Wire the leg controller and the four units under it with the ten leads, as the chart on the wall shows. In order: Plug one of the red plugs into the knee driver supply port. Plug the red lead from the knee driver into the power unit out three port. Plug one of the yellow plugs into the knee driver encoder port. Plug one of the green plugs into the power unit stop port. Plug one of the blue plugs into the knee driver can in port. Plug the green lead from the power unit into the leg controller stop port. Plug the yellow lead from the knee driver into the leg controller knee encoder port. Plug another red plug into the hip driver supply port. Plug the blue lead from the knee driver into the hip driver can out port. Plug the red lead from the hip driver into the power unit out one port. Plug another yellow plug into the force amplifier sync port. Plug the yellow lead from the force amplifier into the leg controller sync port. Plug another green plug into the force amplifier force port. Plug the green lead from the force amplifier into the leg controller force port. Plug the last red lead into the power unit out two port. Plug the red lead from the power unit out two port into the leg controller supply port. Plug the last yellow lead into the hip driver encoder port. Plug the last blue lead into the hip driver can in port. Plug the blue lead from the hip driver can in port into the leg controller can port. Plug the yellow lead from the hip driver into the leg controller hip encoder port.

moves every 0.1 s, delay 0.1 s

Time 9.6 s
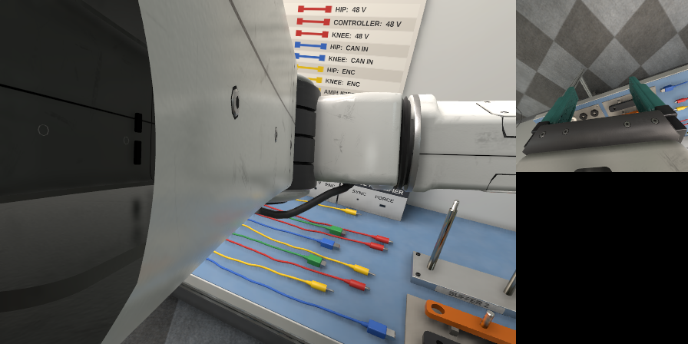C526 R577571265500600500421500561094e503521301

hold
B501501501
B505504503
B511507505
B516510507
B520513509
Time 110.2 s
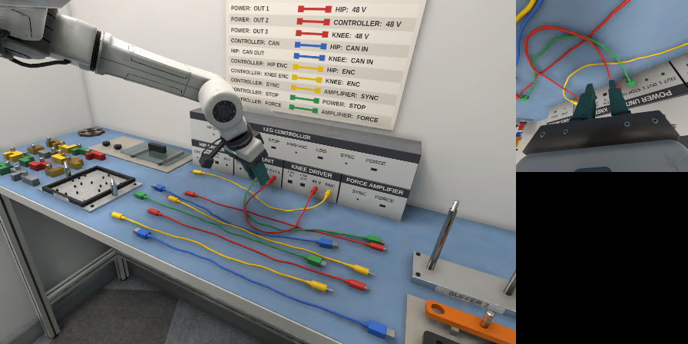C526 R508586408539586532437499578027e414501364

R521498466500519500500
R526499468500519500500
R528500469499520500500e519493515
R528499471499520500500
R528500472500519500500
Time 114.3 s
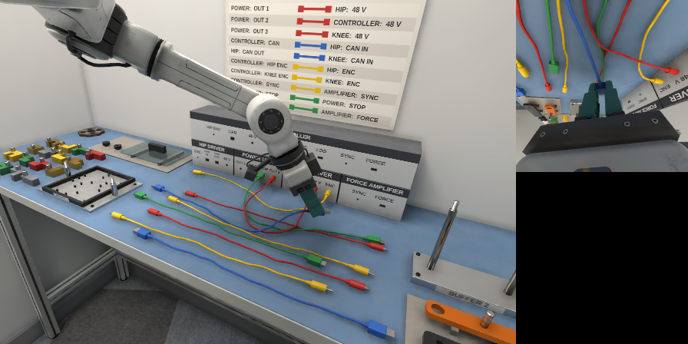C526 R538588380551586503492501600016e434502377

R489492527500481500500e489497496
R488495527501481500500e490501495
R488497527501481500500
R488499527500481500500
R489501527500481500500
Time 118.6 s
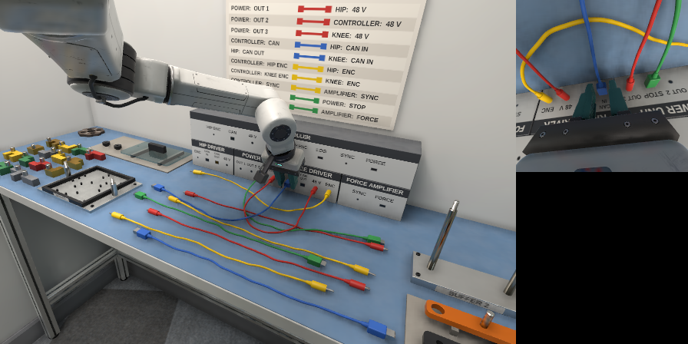C526 R527596424523586545411500545027e439519374

R499485496500502500500e495488503
R499480490500506500500
R501482481500511500500
R503486474500515500500
R504489471500518500500
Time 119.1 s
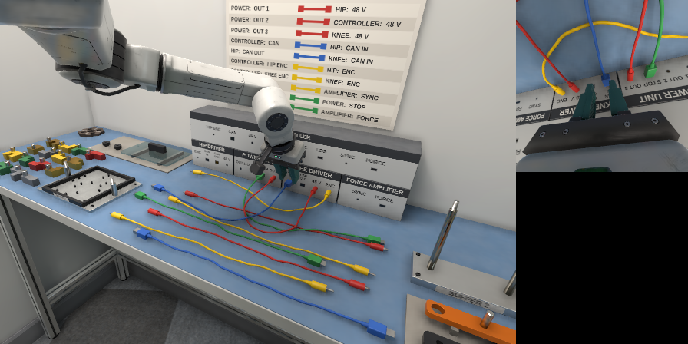C526 R528589418528586543416500554027e435514374

R507492470500520500500
R511494470499520500500e497486503
R515495472499519500500
R518496473500519500500
R521497474500519500500
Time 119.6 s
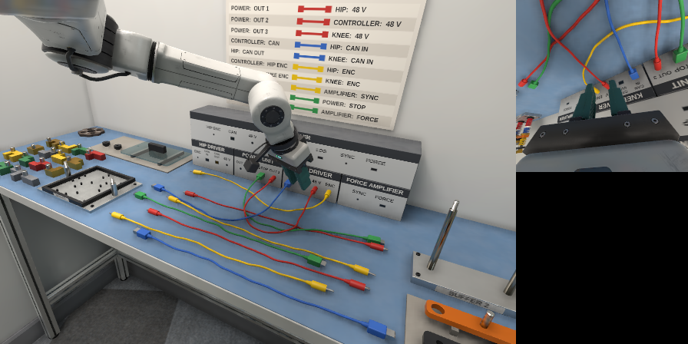C526 R534585403541586531439500580027e432508375

R523498476500520500500
R524499478500520500500
R525500479500519500500
R525500479499519500500e522494509
R525500480499519500500
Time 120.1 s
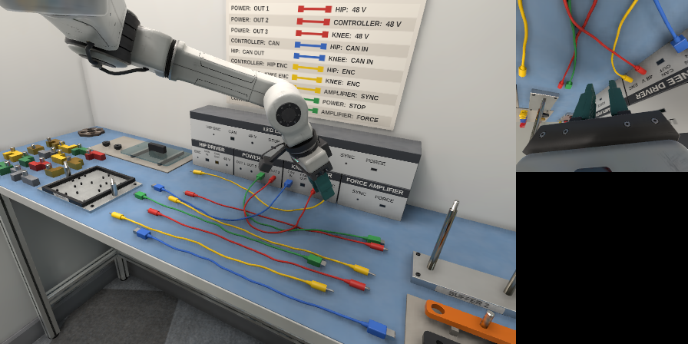C526 R546585392548586515471500596027e439505378

R525499480500519500500
R524500479500519500500
R524500479500519500500
R524501479500520500500
R524503479500520500500e525508502
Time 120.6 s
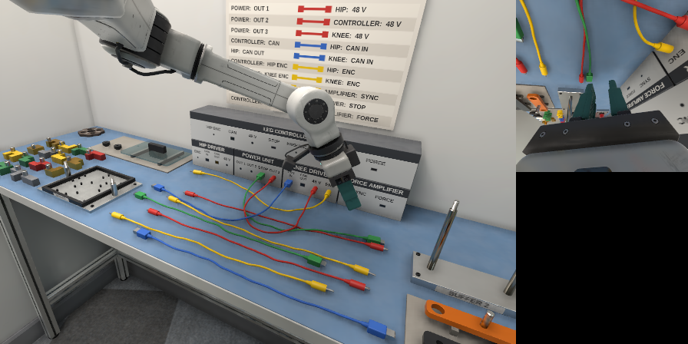C526 R559585382550586497505500600027e451505382

R523505480500519500500e527509501
R520508483500517500500
R514512487500515499500
R507511492500510499500
R503506496500505500500
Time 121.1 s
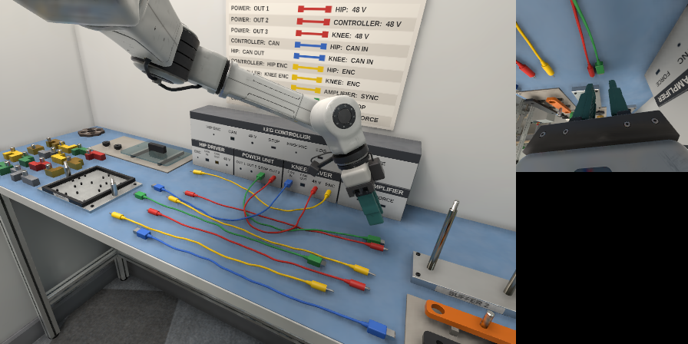C526 R569589373547586482535500594027e463511382

hold
hold
hold
R496504504500500499497
R492509508499500497500
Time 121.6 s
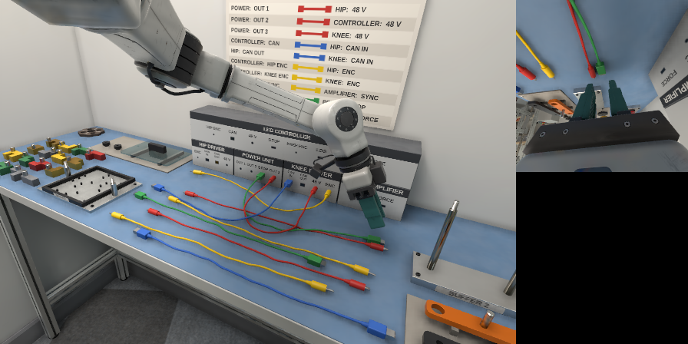C526 R570590373547586481538500593027e464513382

R490512509498501497500
R492513508499501497500
R495515505499501497500
R497516503499501497500
R499513501499501497500e497513493
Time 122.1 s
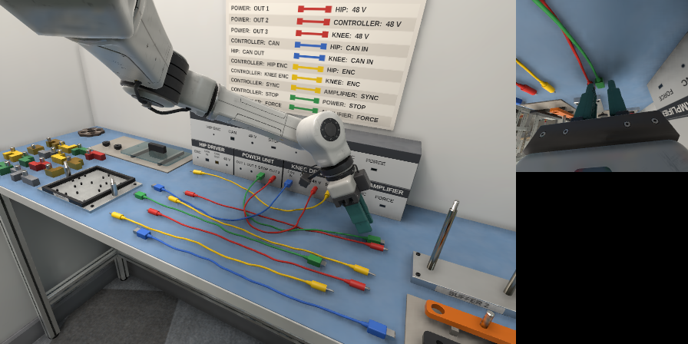C526 R566597377551583478539500592024e459521378

R500510500499500497500e498510495
R500508499499500498500
R500505500499500499500
R500502500
hold
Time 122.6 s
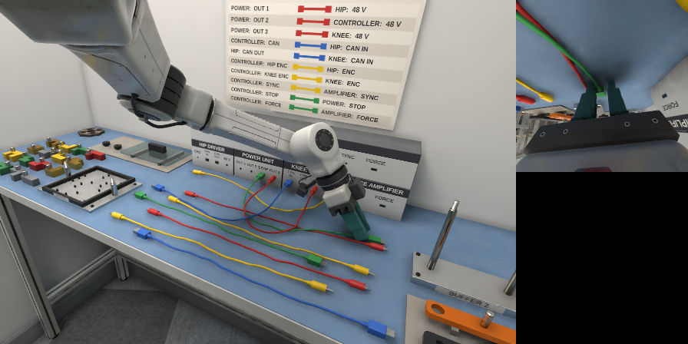C526 R566602377554581476540500592024e458527375

hold
hold
R498499494
R495499490
R496499492
hold
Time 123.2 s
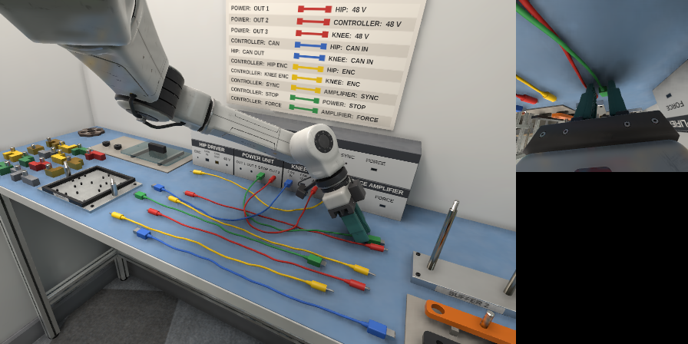C526 R565602374554581476540500592024e457527375

R501500502
R503500504
R506500502500499499500
R507500498
R508500496500498500500
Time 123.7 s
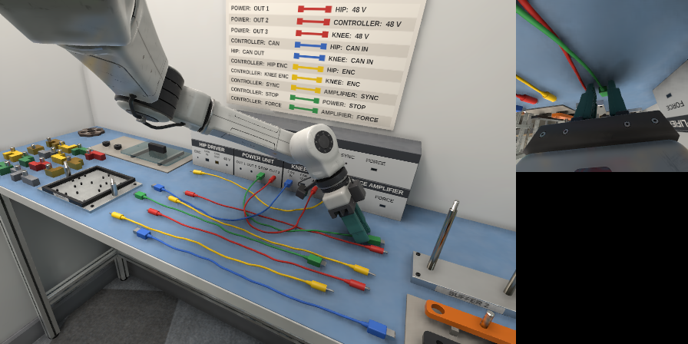C526 R566602375554581477539500592024e457527375

R508500496500497500500
R508500496500497500500
R507499497500498500500
hold
R502500499
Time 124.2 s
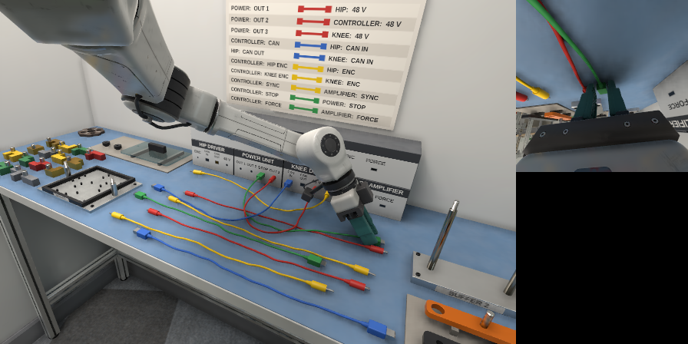C526 R570602373555581479536500593024e460527376

hold
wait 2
R500499500500500500476
Re501496502
hold
hold
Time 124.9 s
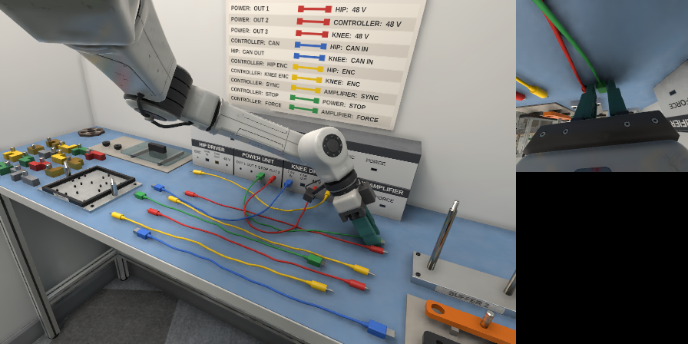C526 R570602373555581479535500594024e460527376

hold
hold
hold
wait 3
R499491500500499500500
R497481502500497500500
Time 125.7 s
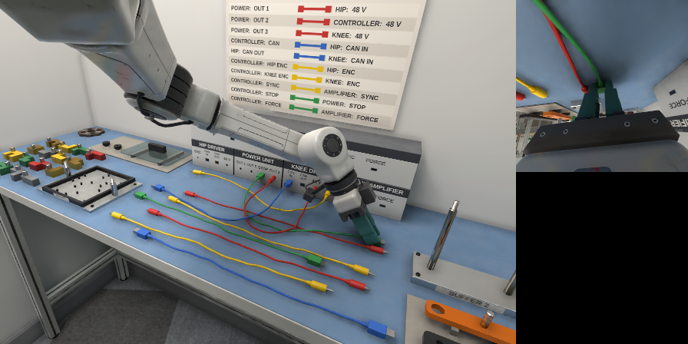C526 R570601373555581479535500594016e461526376

R489473510500491500500
R481471517500486500500
R475473521500483500500e471471506
R473476523500481500500e471471504
R471480525499480500500e470474501
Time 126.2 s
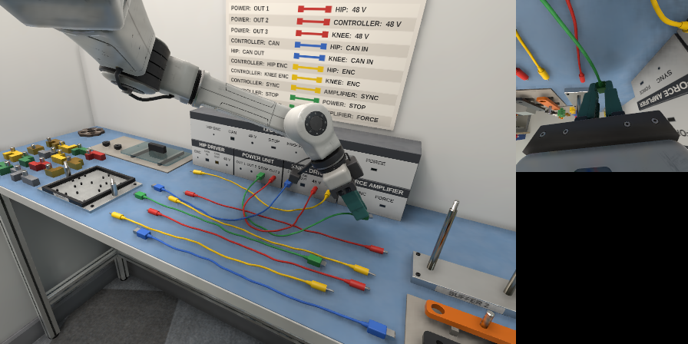C526 R562588380559581492514500599016e451516379

R470482526499479500500
R469483526500479500500
R469484527500480500500
R468486527500480500500
R468486527500480500500
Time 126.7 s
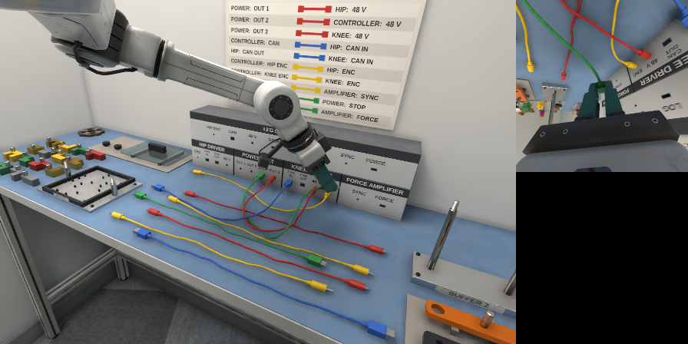C526 R545579393558580513477501597016e435505377

R467486527500479500500e476492490
R467486527500479500500
R467486527500480501500
R467487527500480501500
R466488527500480500500
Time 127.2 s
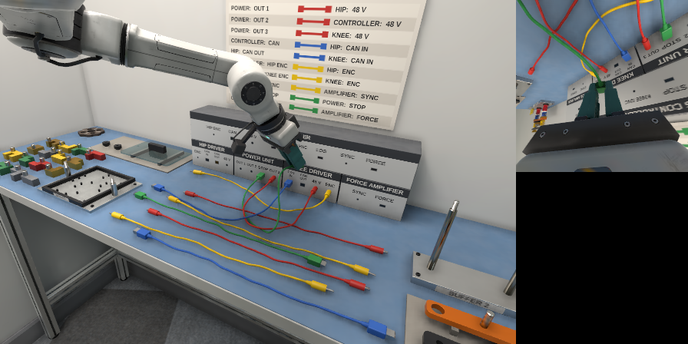C526 R527572407549581533444500583016e422502370

R467491528500479500500e484498490
R471498530500479500500e492502494
R478505531501480500500
R488510527501481500500
R497508522500483500500
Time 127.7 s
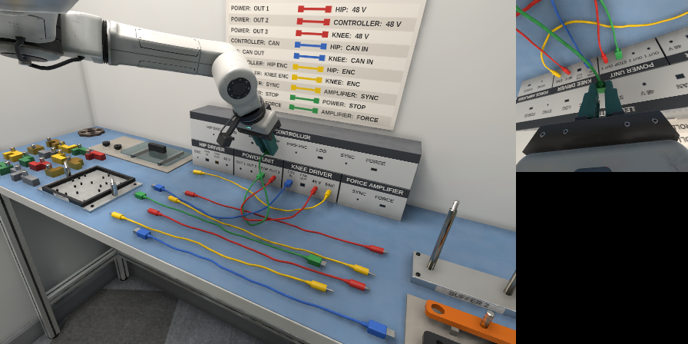C526 R512571421535580549418501557016e416503366

R502505515500489501500
R504502509500495501500
hold
R501500501500499500500
hold
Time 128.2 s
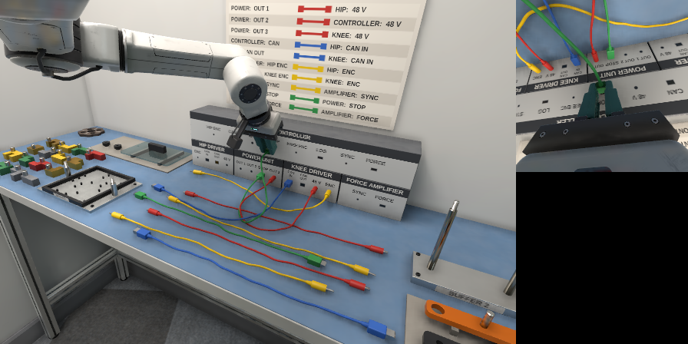C526 R513573427527581553411500545016e421508368

hold
R501499501
R502500503
R503500504
R503500504
R503500504
